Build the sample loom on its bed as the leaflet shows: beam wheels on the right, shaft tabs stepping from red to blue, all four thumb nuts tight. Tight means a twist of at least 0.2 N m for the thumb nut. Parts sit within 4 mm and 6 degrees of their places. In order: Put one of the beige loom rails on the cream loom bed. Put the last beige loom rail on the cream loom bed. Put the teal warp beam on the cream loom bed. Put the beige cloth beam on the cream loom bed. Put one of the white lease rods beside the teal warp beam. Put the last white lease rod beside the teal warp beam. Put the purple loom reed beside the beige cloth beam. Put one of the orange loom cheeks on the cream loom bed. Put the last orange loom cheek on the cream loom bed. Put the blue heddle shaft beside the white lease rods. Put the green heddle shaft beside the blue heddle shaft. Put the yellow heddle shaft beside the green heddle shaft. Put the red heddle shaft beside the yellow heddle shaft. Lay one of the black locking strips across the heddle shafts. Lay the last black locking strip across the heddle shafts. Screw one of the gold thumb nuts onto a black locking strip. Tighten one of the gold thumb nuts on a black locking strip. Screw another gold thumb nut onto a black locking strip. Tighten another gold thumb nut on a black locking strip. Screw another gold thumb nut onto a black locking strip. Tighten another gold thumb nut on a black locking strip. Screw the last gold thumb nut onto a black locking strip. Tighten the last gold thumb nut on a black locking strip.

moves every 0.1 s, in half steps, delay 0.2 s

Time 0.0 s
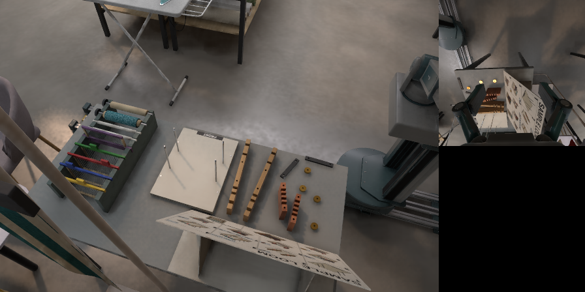C553 R627674311500600500468500405096e637627331

hold
R500496500
R500486500e500486500
R500470500e500470500
R500454500e500454500
R500442500e500442500
R500438500e500438500
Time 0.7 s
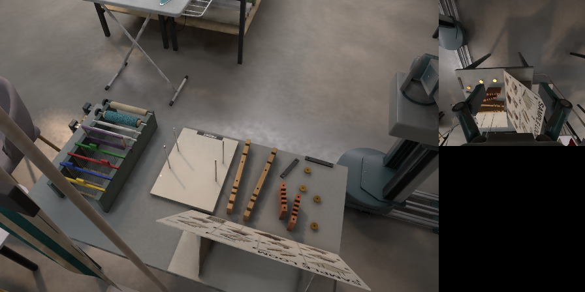C553 R627672311500600500468500405096e637625331

R500438500e500438500
R500444500e500444500
R500448500e500448500
R500452500e500452500
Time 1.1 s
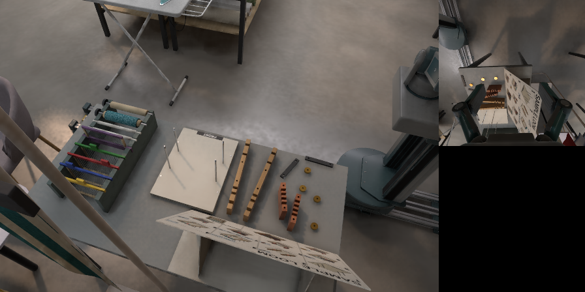C553 R627661311500600500468500405096e637615331

R500452500e500452500
R500452500e500452500
R500450500e500450500
R500452500e500450500
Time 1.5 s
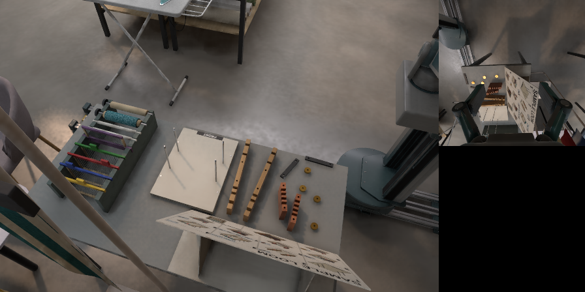C553 R627653311500600500468500405096e637606331

R500458500e500456500
R500470500
hold
hold
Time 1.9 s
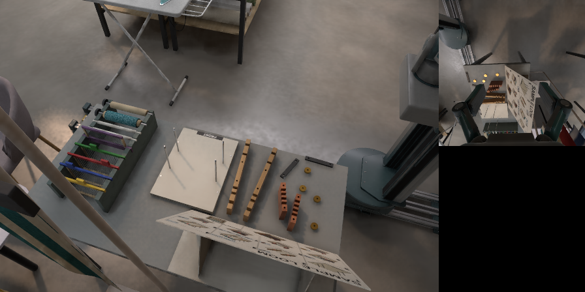C553 R627644311500600500468500405096e637598331

hold
B501500500
B504500502
B509500504
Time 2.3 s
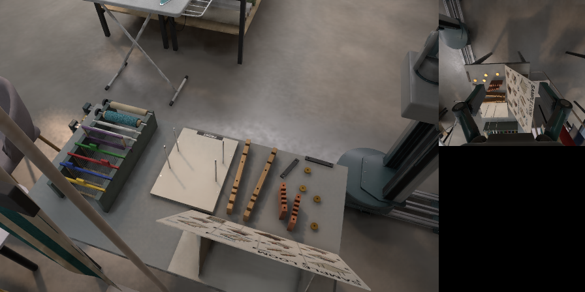C553 R627643311500600500468500405096e637596331

B516500506
B522500509
B527500511
B532499513
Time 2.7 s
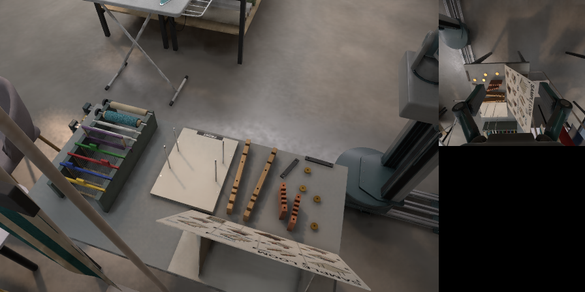C553 R626642311500600500469500405096e635596331

B538499515
B543499517
B548497519
B552496521
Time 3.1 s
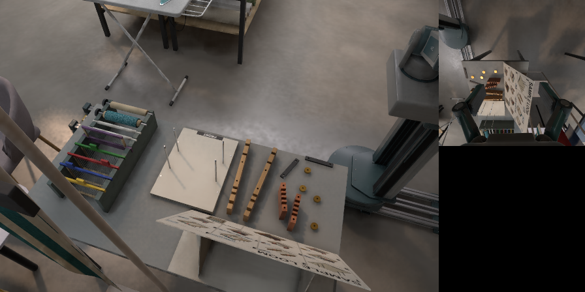C553 R621642311500600500473500404096e630596331

B556496523
B559495524
B563493525
B566491526
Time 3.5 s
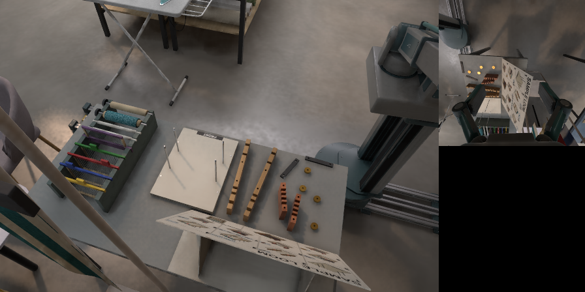C553 R612642313500600500479500402096e620596333

B568490527
B569489528
B571486529
B572484529
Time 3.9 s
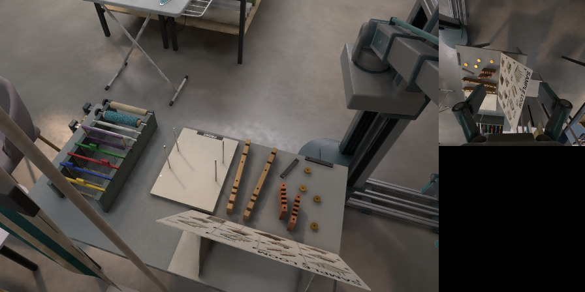C553 R602642315500600500486500401096e608596336

B572483529
B572482529
B571480529
B569478529
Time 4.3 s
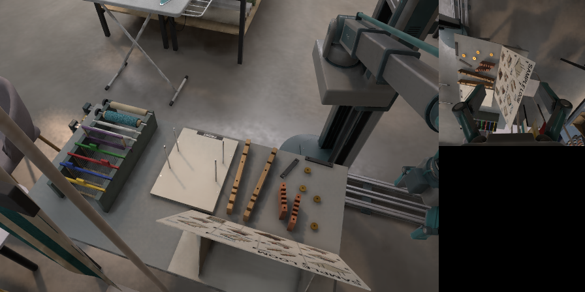C553 R591642320500600500495500400096e595596341

B567478528
B565477528
B562476527
B559476525
